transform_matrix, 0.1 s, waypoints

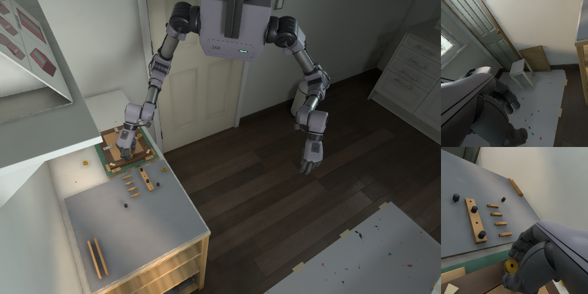R 380 -424 66, 2 -1 -100, 98 -17 2, 30, tips 15 24 125, 22 69 125, 5 69 125, -11 40 61, -27 39 55. L 401 401 202, 0 -1 -100, -100 1 0, 34, tips 15 -23 124, 23 -71 125, 5 -71 125, -11 -40 66, -27 -38 60. Base. Camera 1228 66 1142, -68 -4 -73, -14 99 8
right matrix: 0.174 0.984 0.024 0.380 0.985 -0.174 -0.008 -0.424 -0.004 0.025 -1.000 0.066; gripper: 0.030; thumb: 0.015 0.024 0.125; index: 0.022 0.069 0.125; middle: 0.005 0.069 0.125; ring: -0.011 0.040 0.061; little: -0.027 0.039 0.055
left matrix: -0.006 -1.000 0.004 0.401 -1.000 0.006 -0.009 0.401 0.009 -0.005 -1.000 0.202; gripper: 0.034; thumb: 0.015 -0.023 0.124; index: 0.023 -0.071 0.125; middle: 0.005 -0.071 0.125; ring: -0.011 -0.040 0.066; little: -0.027 -0.038 0.060
base: 0.000 0.000 0.000

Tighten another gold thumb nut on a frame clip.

right matrix: -0.422 0.906 0.024 0.379 0.906 0.422 0.016 -0.424 0.004 0.028 -1.000 0.066; gripper: 0.031; ring: -0.011 0.040 0.065; little: -0.027 0.038 0.059
left matrix: -0.020 -1.000 0.011 0.402 -1.000 0.020 -0.003 0.401 0.003 -0.011 -1.000 0.202; middle: 0.005 -0.071 0.124; little: -0.027 -0.038 0.059
